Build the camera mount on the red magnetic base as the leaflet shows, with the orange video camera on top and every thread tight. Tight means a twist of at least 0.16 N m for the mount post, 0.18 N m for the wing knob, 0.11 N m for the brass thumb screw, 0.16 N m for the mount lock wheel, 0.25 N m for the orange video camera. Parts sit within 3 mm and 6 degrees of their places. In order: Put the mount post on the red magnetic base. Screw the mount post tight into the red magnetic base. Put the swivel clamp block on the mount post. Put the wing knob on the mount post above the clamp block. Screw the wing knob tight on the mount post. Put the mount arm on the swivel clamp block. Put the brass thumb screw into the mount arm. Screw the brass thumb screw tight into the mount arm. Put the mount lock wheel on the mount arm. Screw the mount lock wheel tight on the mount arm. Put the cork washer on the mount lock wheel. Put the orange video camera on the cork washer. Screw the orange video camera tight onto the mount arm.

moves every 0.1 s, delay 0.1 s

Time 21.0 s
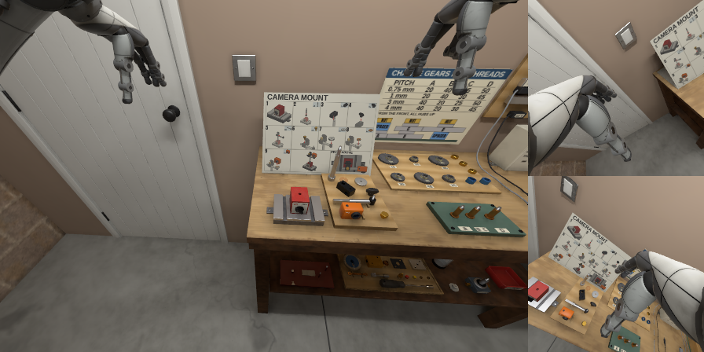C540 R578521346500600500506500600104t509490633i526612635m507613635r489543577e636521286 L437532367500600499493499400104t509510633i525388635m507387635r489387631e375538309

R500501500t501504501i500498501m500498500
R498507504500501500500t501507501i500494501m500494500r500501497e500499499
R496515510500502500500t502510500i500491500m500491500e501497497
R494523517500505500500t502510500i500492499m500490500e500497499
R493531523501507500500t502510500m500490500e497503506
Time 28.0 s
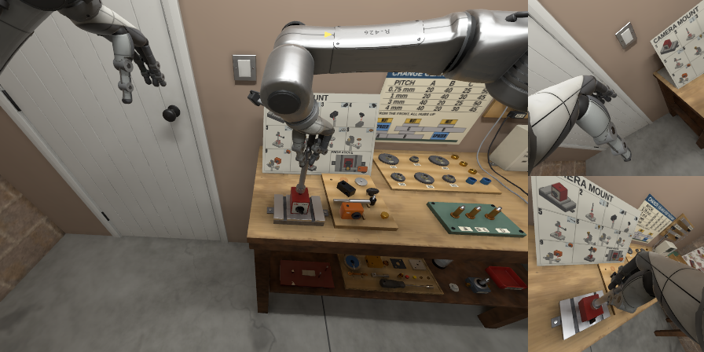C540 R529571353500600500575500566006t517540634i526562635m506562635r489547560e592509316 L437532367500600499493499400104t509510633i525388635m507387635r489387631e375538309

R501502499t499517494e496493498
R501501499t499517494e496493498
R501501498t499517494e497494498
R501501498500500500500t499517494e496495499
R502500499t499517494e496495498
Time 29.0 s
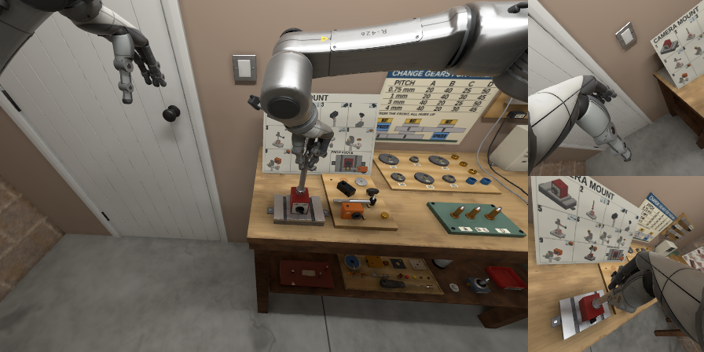C540 R529574353501600500575500566006t517539634i526562635m506562635r489547560e591505315 L437532367500600499493499400104t509510633i525388635m507387635r489387631e375538309

Rt498517494
R501498499500507500500t498517494e493495500
R501498499500519500500t498517494e478485499
R500499499500533500500t498517494e464476498
R499498499500546499500t498517494e453472496
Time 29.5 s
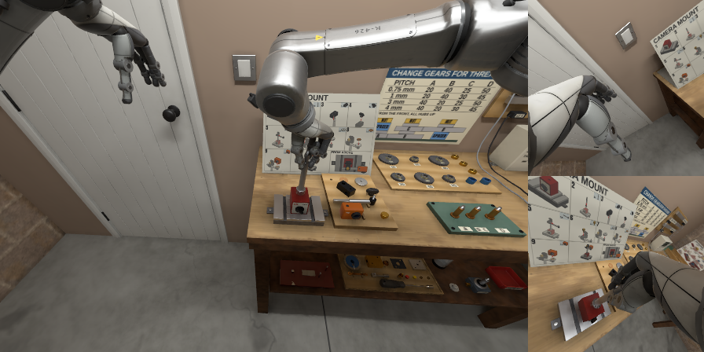C540 R529573353501600500583500556006t517539634i526562635m506562635r489547560e587502315 L437532367500600499493499400104t509510633i525388635m507387635r489387631e375538309

R500498499500554499500t498517494e449475495
R501497500500557500500t498517493i498491497e461491500
R501497500501557500500t498517493
R501497500500556500500t497517494
R502497499500555500500t497516494e503521512
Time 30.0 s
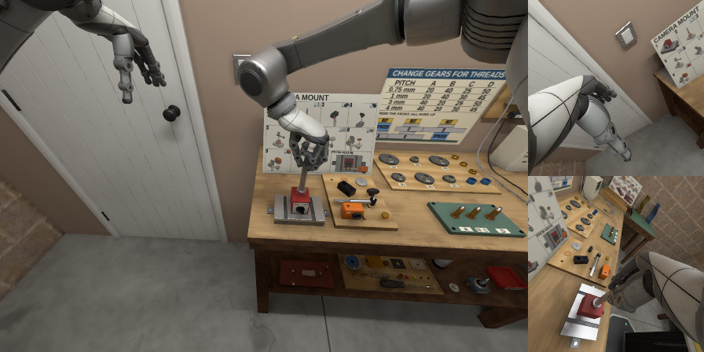C540 R529574352501600500593499463006t517540634i526563635m506562635r489547560e568495314 L437532367500600499493499400104t509510633i525388635m507387635r489387631e376538309

R502497499500556501500t497516494
R501497499500556501500t497517494e519515506
R502498498500556501500t497516494
R502498498500556501500t497516494
R502497498500556501500t497516494
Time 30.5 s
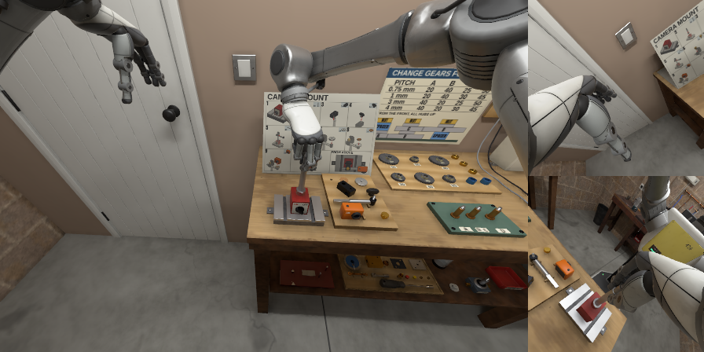C540 R528574353501600499515499401006t517540634i526563635m506562635r489547560e575502318 L437532367500600499493499400104t509510633i525388635m507387635r489387631e375538309

R501497498500556501500t497516493
R501497498501557501500t497516493
R501497498501557501500t497517494
R501497498501556502500t497517494
R501498498501556502500t496517494
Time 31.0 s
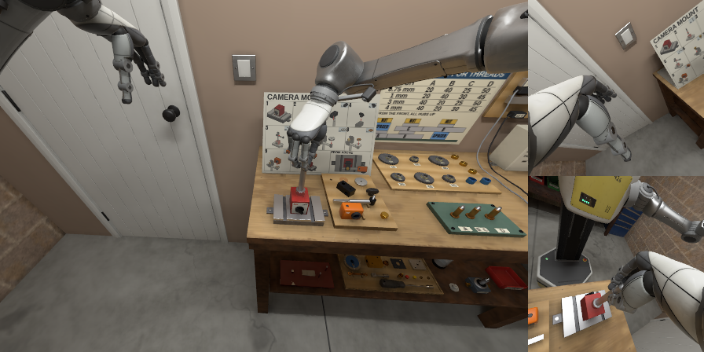C540 R529574353501600499422500438006t517539633i526562635m506562635r489547560e597500308 L437532367500600499493499400104t509510633i525388635m507387635r489387631e375538309

R501498498501556501500t496517494e531484467
R500497498501557500500t496517494e523483469
R500497498502557500500t496517494e510477471
R499496498502552501500t496517494
R499495498501542501500t496517494m500493497
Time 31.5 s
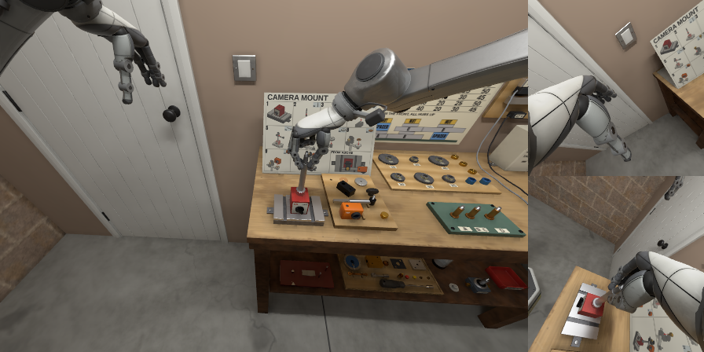C540 R529574353501600499407501537006t517539634i526562635m506561635r489547560e611489292 L437532367500600499493499400104t509510633i525388635m507387635r489387631e375538309

R499494499501529500500t496517494
R499494499501514500500t496517494
R500495499501504500500t496518493i498492497
Rt496519493
Rt496518493
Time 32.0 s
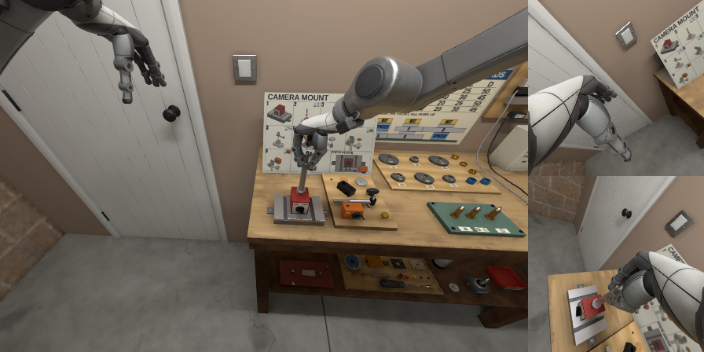C540 R529573353499600500433499574007t517538634i526562635m507561635r489547560e599474284 L437532367500600499493499400104t509510633i525388635m507387635r489387631e375538309

R500497499t497510496i499495498m500496498
R500499499t500501500i500499500m500499500
R499501499500499500500t500499500i500501500m500501500e503506506
R499502499499498499500
R500504499499492499500t500500499i500502500m500502500
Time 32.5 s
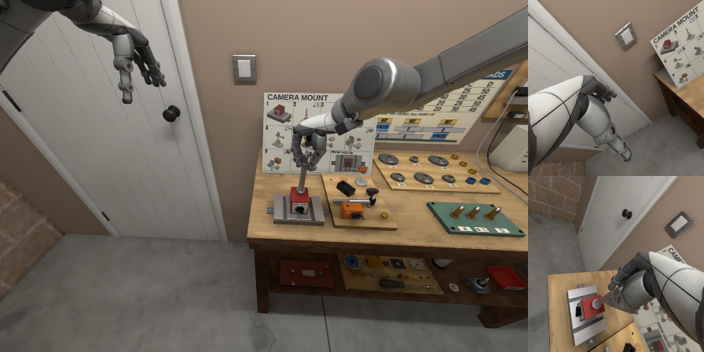C540 R529573354500600501432499574010t516536635i526562635m507562635r489547560e599474285 L437532367500600499493499400104t509510633i525388635m507387635r489387631e375538309

R500503498499481500500
R501501499499467500500t500497500i500505500m500505500
R502500499500453500500t499495500i500506500m500507500r500498505
R503500500500444501500
R502499500499441501500t500498500r500499506
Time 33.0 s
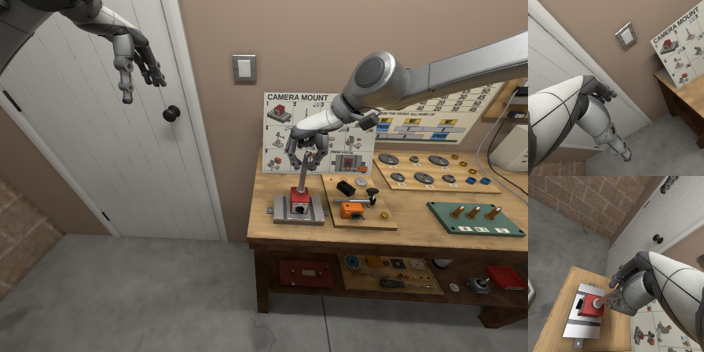C540 R528574353502600501403501526021t515532634i526568635m507568635r489545563e612492293 L437532367500600499493499400104t509510633i525388635m507387635r489387631e375538309

R500499499499440501500t500501500r500499506
R499500498499440501500r500499505e466526539
R499500498498441500500
R499499499499440499500r500499502
R499499499499440499500
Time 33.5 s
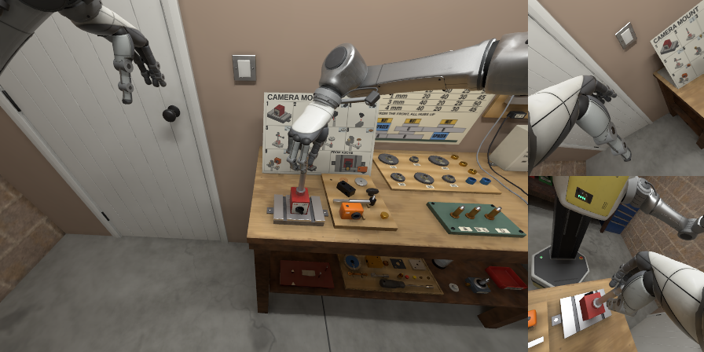C540 R529574353499600501433500426022t515532634i526570635m507570635r489544570e603510311 L437532367500600499493499400104t509510633i525388635m507387635r489387631e375538309

R499500498499441499500
R499500498500441499500e450500516
R499499498500440498500e452488507
R499498498500440498500e452472498
R500499498500440498500e457462489
